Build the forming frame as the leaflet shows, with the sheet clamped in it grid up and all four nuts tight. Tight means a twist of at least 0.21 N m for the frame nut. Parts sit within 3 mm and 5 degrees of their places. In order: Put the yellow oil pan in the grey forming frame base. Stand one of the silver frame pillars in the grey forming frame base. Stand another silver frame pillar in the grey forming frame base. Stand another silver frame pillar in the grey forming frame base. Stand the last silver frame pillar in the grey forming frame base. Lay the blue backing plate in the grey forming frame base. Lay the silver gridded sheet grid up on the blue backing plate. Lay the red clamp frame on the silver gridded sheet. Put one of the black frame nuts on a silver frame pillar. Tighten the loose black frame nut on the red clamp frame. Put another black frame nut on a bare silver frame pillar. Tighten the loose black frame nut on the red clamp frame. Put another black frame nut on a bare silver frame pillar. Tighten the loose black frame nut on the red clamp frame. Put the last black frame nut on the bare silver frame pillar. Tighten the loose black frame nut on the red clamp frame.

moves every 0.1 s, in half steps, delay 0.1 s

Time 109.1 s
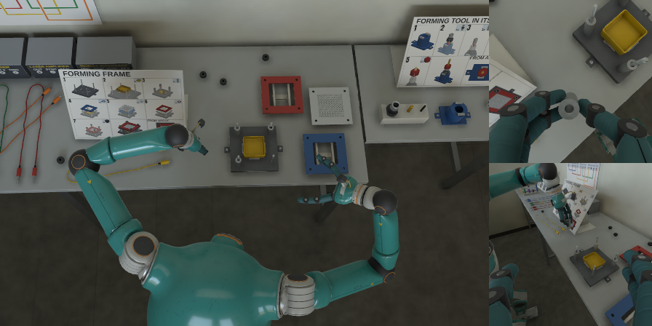C571 R569867364421545542546496589126t500425646i512574647m488574647e627903300 L479909409522594526574502433012t500516645i512486646m488488646e396868376

L603494490502504499500
L603494490502504499500
L604494489499504498500
L604494489499504498500
L603494490502504499500
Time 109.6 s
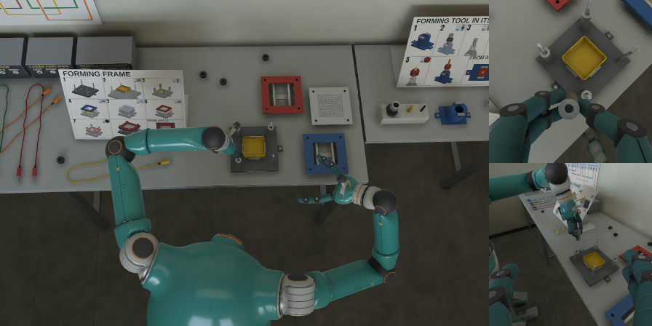C571 R569867364421545542546496589126t500425646i512574647m488574647e627903300 L508908407523594525571501430012t500516645i512486646m488488646e422869387

L601494489502504499500
L601494489502504499500
L597496490502504499500
L584496490500504500500
L556504494
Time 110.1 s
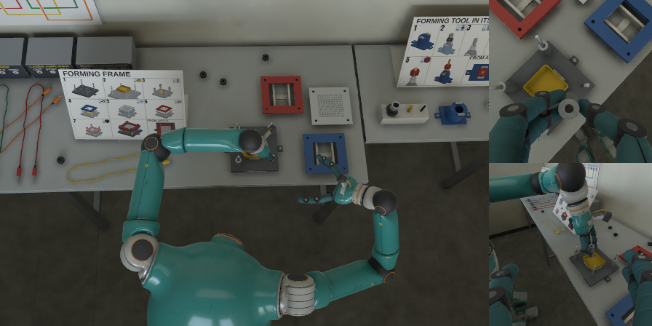C571 R569867364421545542546496589126t500425646i512574647m488574647e627903300 L536907405524594525569502427012t500516645i512486646m488488646e450867388

L526512496
L507510499
hold
hold
L500498500
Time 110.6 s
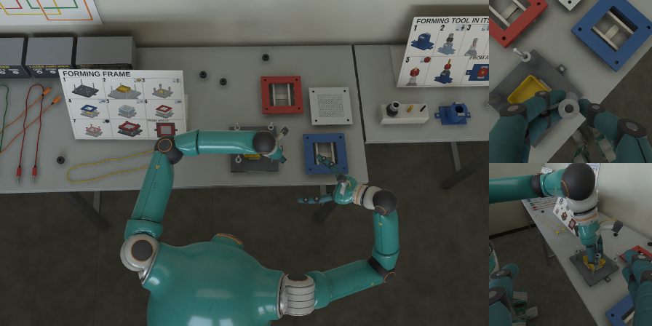C571 R569867364421545542546496589126t500425646i512574647m488574647e627903300 L544908404524594524568502427012t500516645i512486646m488488646e457868387

hold
L500502500497500503500
L500508500494500508500
L500510500492500509500
L500512500494500508500
L500512500
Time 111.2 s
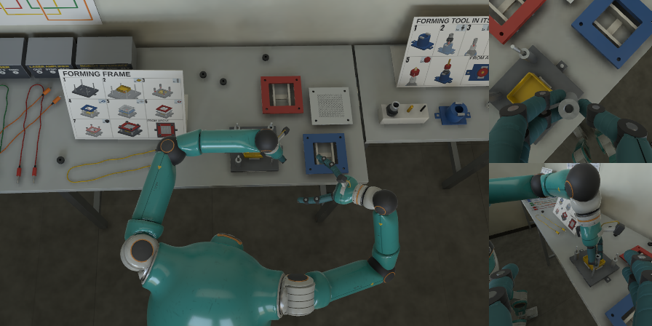C571 R569867364421545542546496589126t500425646i512574647m488574647e627903300 L544910404520596521568502427012t500516645i512486646m488488646e460868386

L500512500
L500510500
L500506500
hold
hold
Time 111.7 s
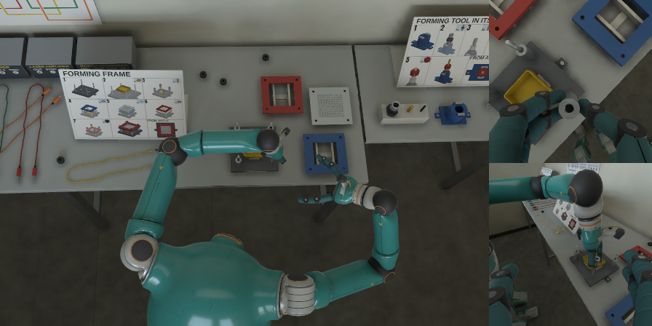C571 R569867364421545542546496589126t500425646i512574647m488574647e627903300 L544913404518596520568502427012t500516645i512486647m488488646e460869386

L500500500
hold
L500504500
L500520500
L502538499
L502556499
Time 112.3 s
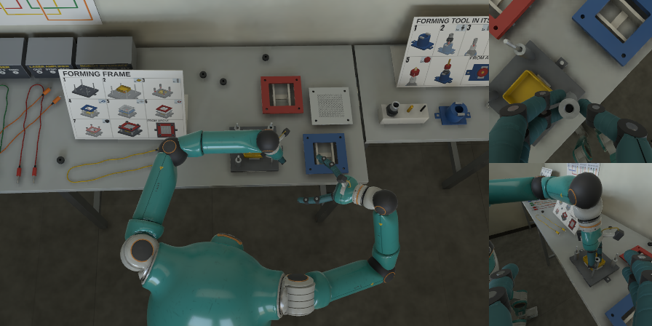C571 R569867364421545542546496589126t500425646i512574647m488574647e627903300 L543915404518596520568503427012t500516645i512486647m488488646e460870386

L502564499
L502562499i500509496m500509496
L503550500
L503536500
L502522499
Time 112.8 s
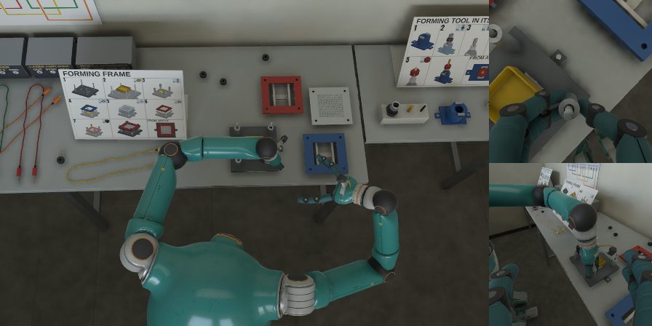C571 R569867364421545542546496589126t500425646i512574647m488574647e627903300 L543930404517596520568503427012t500516645i512486646m488487646e460878386

hold
hold
hold
L501500502t500495498i500505498m500505498
Lt500501500i500501500m500501500
Lt500502500i500499500m500499500
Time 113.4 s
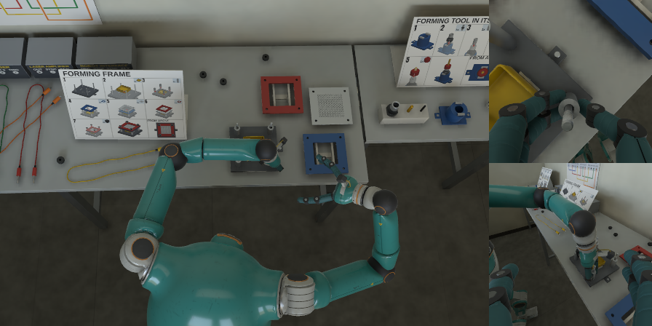C571 R569867364421545542546496589126t500425646i512574647m488574647e627903300 L543934404518596520568503427012t500516645i512486646m488487646e459880386

Lt500503500i500497500m500497500
Lt500503500i500496500m500496500
Lt500507500i500491500m500491500
L500498500t500510500i500489500m500486500
Lm500489500
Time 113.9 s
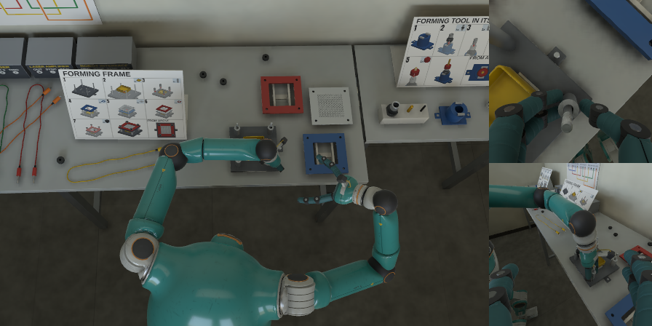C571 R569867364421545542546496589126t500425646i512574647m488574647e627903300 L544934404518596520568503427022t500521645i512481647m488482646e460880386

Lm500494500
Lm500499500
L500486500
L500462500
L500434500
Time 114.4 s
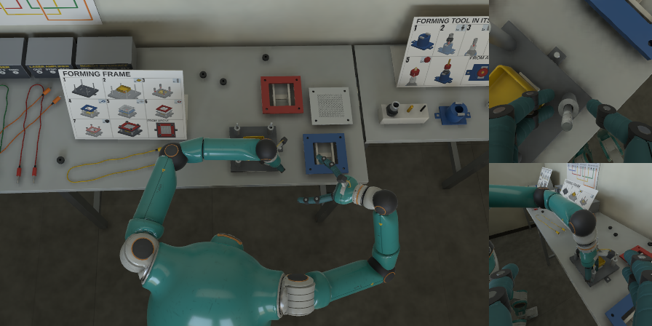C571 R569867364421545542546496589126t500425646i512574647m488574647e627903300 L544932404518596520568503427039t500529645i512473647m488472646e460879386

L497412500
L491410492496496498500
L480432480490488495500
L476458476489484494500
L480478480492488494500
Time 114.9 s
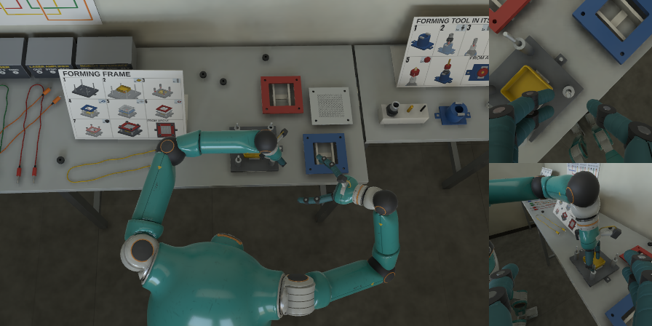C571 R569867364421545542546496589126t500425646i512574647m488574647e627903300 L542912402519597517571499430039t500529645i512472647m488472646e458869387

L488492489493492495500
L496498495
hold
hold
hold
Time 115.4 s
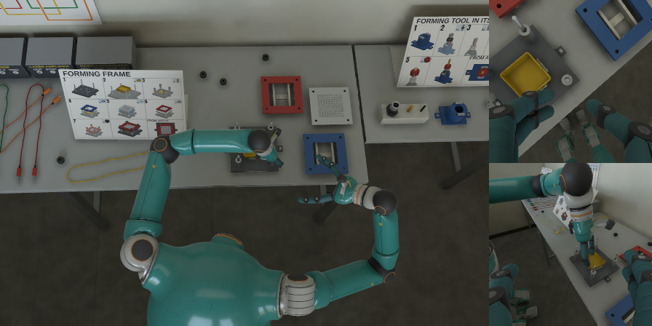C571 R569867364421545542546496589126t500425646i512574647m488574647e627903300 L539909399522597514575493435039t500529645i512472647m488472646e454868387

B501499500
B502496502
B504492504
B506488506
L503502500 B508484507
B510481509
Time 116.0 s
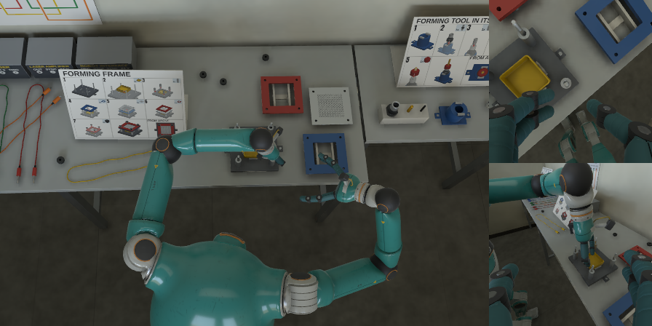C571 R571867365421545541545496589126t500425646i512574647m488574647e630903303 L541909400522597514576493436039t500529645i512472647m488472646e456868388

B512477511
B514474512
B516471513
B517469515
B518467516
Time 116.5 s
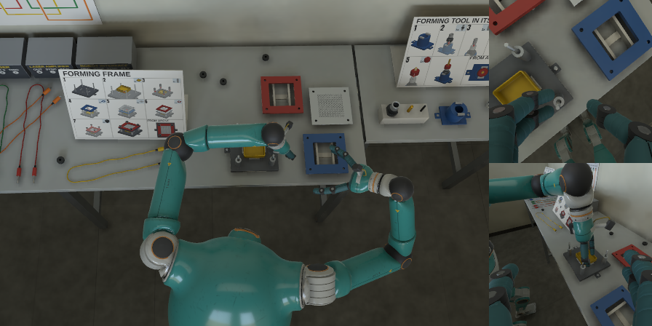C571 R582867372419545538541496591126t500425646i512574647m488574647e643903312 L550909406521597515579493439039t500529645i512472647m488472646e466869390

B519465517
B519464517
B520463517
B520463518
B520463518
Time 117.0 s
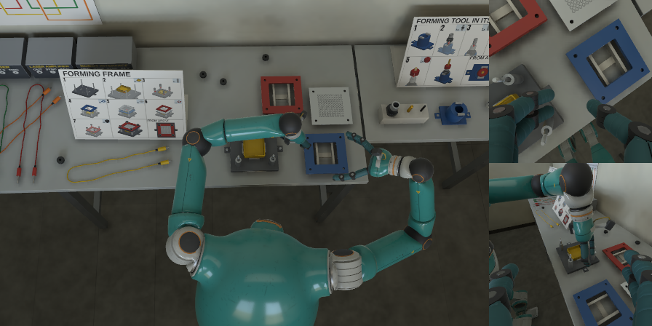C571 R597867384417545533535496594126t500425646i512574647m488574647e662903328 L563909415520597517582493444039t500529645i512472647m488472646e480869394

B520463518
B520463517
B519465516
B518467516
B516470515
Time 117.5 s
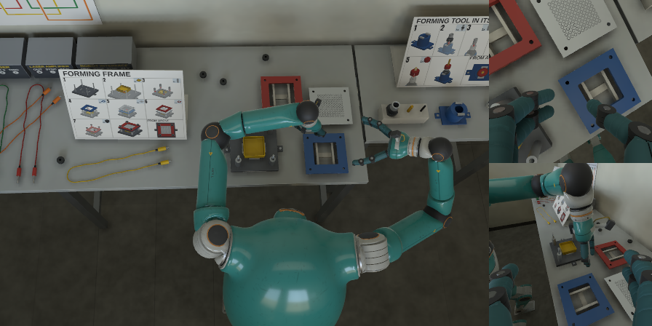C571 R612867397415545527529496596126t500425646i512574647m488574647e680903345 L576909426519597518586493450039t500529645i512472647m488472646e495869399

B515472513
B514475512
B512478511
B510481509
B508485507
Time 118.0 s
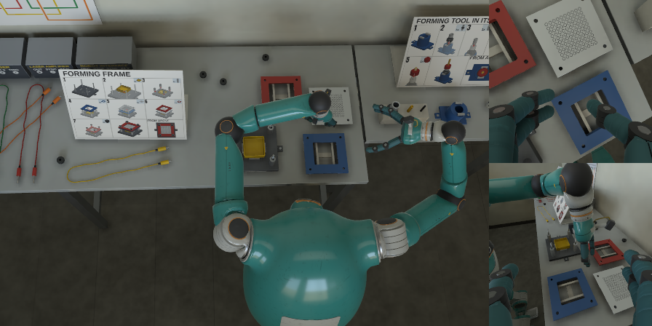C571 R622867408414545523524496597126t500425646i512574647m488574647e693903359 L585909435518597519588493454039t500529645i512472647m488472646e505869404

B506489505
B503492503
hold
hold
hold
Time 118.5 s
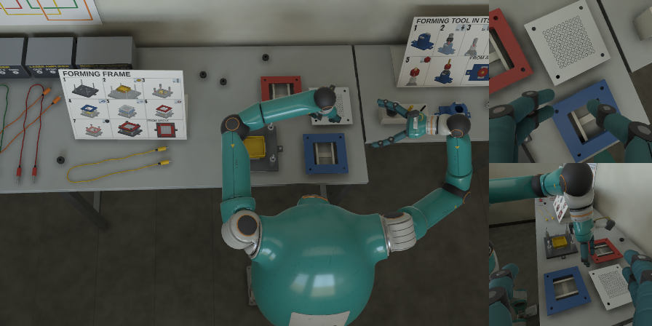C571 R626867411413545521522496597126t500425646i512574647m488574647e698903364 L588909438517597519589493456039t500529645i512472647m488472646e509869406

hold
hold
hold
hold
hold
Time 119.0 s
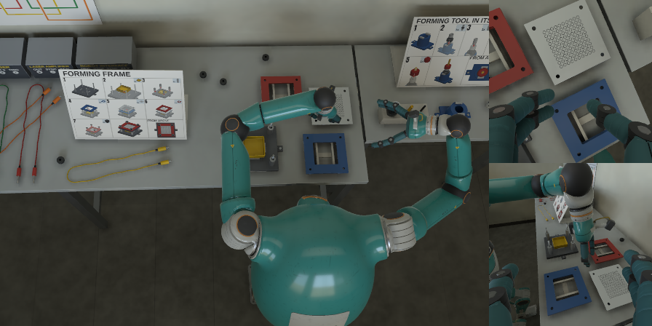C571 R626867411413545521522496597126t500425646i512574647m488574647e698903364 L588909438517597519589493455039t500529645i512472647m488472646e509869406

R496520501489510496500t500506500i500494500m500494500 L492510488496494495500
R493544501477520491500t500512500i500488500m500488500 L485520476491486492500
R490564501464530486500t500511500i500489500m500489500 L476530463486480491500
R489576502456538483500t500509499i500490499m500490499 L469536455484476488500
R487582503452540481500t500507500i500489500m500489500 L468542451481474484500
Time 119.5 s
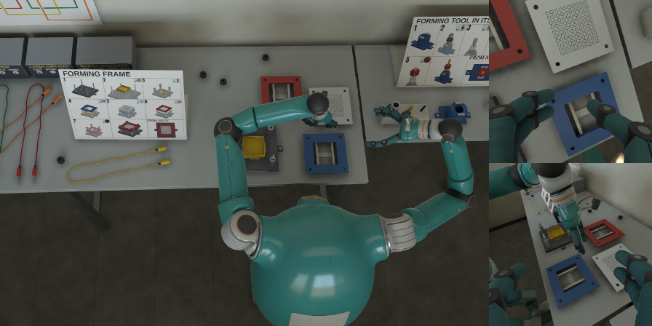C571 R624878411421556526539514591108t500437646i512562647m488562647e700902360 L584914431522597514593484467039t500529645i512472647m488472646e503872405

R485584505452540481500t500506500i500489500m500489500 L468542451480474486500
R487584506453542483500t500506500i500488500m500488500 L468542451481474487500
R488582505453542483500t500507500i500489500m500489500 L469542452483474486500
R487582503452540481500t500507500i500489500m500489500e491480529 L472540455483476486500
R485584505452540481500t500508500i500488500m500488500 L476538463485478489500
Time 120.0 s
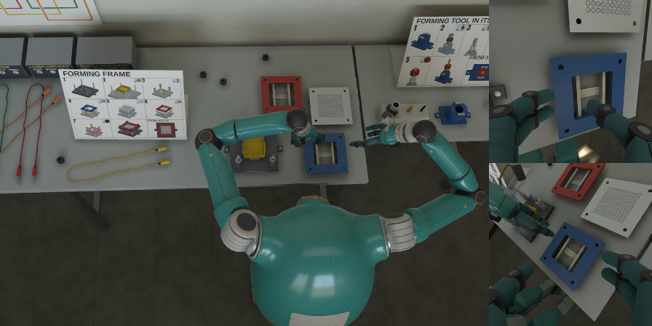C571 R621902412443579521573538556081t500447646i512545647m488545647e704894358 L576926418533594505594467494039t500529645i512472647m488472646e488885400

R487584506453540483500t500509500i500488500m500488500 L484534479490488495500
R488584508453540483500t500509500i500488500m500488500 L496528493496496498500
R490582506460536484500t500509500i500495500m500495500 L500516500
R491578505468528488500t500509500i500495500m500495500 L500506500
R496558501482516492500t500512500
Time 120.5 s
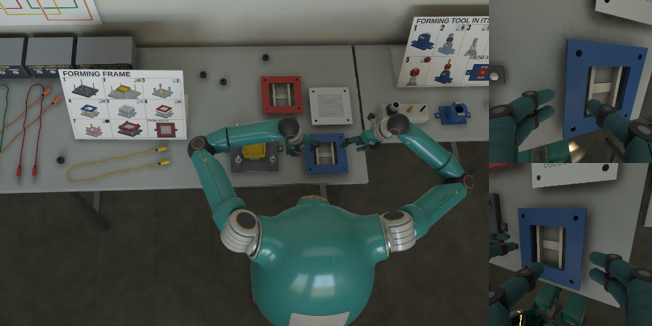C571 R618925413461592501592539509054t500459646i512531647m488531647e697895369 L574933414536593503593464504039t500529645i512472647m488472646e481891396

R500536500t500502499i500497499m500497499
R500516500t500510498i500490498m500490498
R500506500t500502500i500499500m500499500
Rt500510498i500495499m500495499
Rt500501501i500504501m500504501
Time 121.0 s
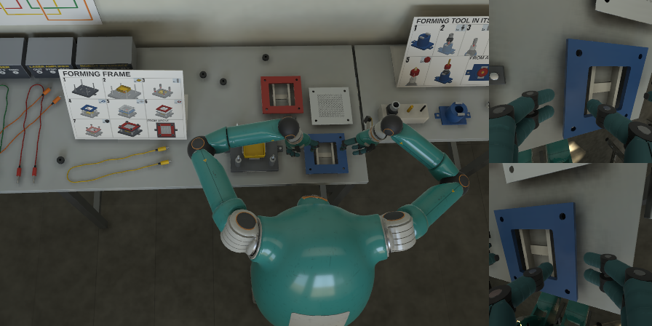C571 R618932414463593498593537503037t500470645i512525646m488525646e696899370 L574933413536593503593464504039t500529645i512472647m488472646e481891396

R500500500 L503502500
R492510499 L510510499499500498500
R482520500 L518520500
R479524500 L520526501
R479524500501500502500 L520526501
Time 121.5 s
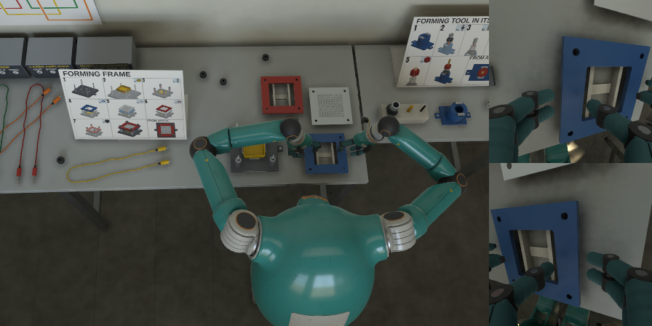C571 R615935413463593498593537503039t500471646i512528647m488528647e694900371 L576936413537593502593463504039t500529645i512472647m488472646e483893396

R483524499 L518522500
R486518499 L514518501
R492510499 L507510499
hold
R500500500
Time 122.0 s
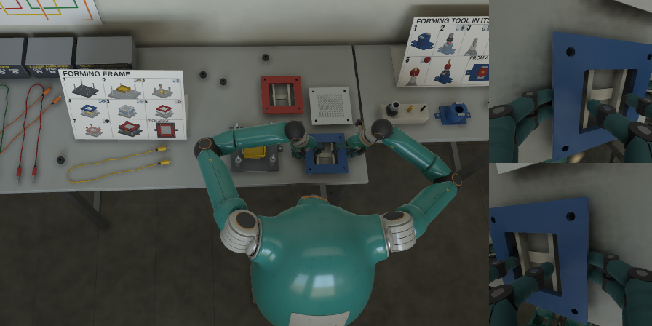C571 R612940413463593499593537503040t500471646i512528647m488528647e692904372 L580940414537593502593463504040t500529645i512472647m488472646e486896397

L500500500
hold
R499502498 L503502500
R496502498
R494502500499500498500 L506502500
R494500500 L507500502
R494498500 L506498500
